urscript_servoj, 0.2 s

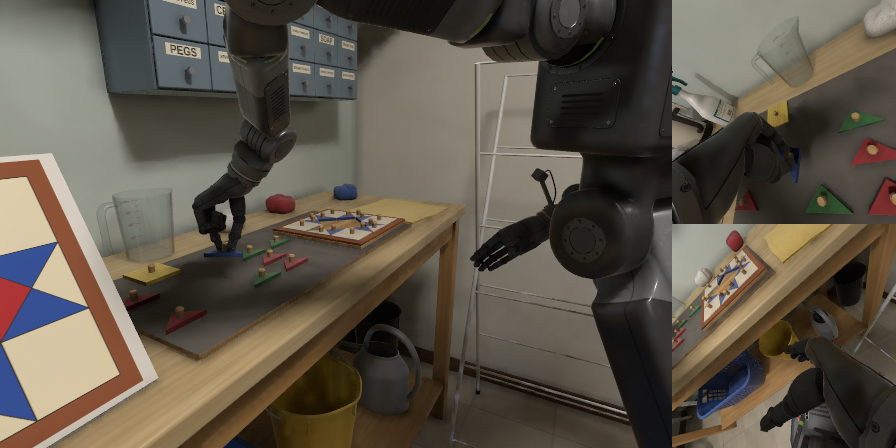R joints -16 26 -28 118 43 -45 57, 254 -8 -9, -21 87 -45, 91 0 -42, 96, tips 15 -12 123, 21 106 124, 4 106 125, -13 107 122, -28 104 102. L joints 4 98 -39 109 39 -51 99, 338 570 81, 0 0 -100, -61 -79 0, 1, tips 15 -35 124, 16 -58 125, 7 -44 69, -10 -41 61, -22 -40 55. Torso joints 396. Base. Camera -390 665 305, 88 -39 -26, -41 -91 -1
servoj([-0.2775, 0.4461, -0.4912, 2.0542, 0.7452, -0.7939, 0.9988]) # right
rq_move(0) # right
set_thumb([0.015, -0.012, 0.123]) # right
set_index([0.021, 0.106, 0.124]) # right
set_middle([0.004, 0.106, 0.125]) # right
set_ring([-0.013, 0.107, 0.122]) # right
set_little([-0.028, 0.104, 0.102]) # right
servoj([0.0709, 1.7119, -0.6815, 1.9060, 0.6870, -0.8859, 1.7257]) # left
rq_move(253) # left
set_thumb([0.015, -0.035, 0.124]) # left
set_index([0.016, -0.058, 0.125]) # left
set_middle([0.007, -0.044, 0.069]) # left
set_ring([-0.010, -0.041, 0.061]) # left
set_little([-0.022, -0.040, 0.055]) # left
set_torso([0.396])
set_base([0.000, 0.000, 0.0000])

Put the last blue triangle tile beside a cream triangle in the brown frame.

servoj([0.0695, 1.6275, -0.5959, 1.9013, 0.7157, -0.7236, 1.3069]) # left
rq_move(255) # left
set_thumb([0.016, -0.041, 0.123]) # left
set_index([0.016, -0.054, 0.124]) # left
set_middle([0.006, -0.044, 0.069]) # left
set_little([-0.021, -0.040, 0.055]) # left
set_base([0.000, 0.000, 0.0003])
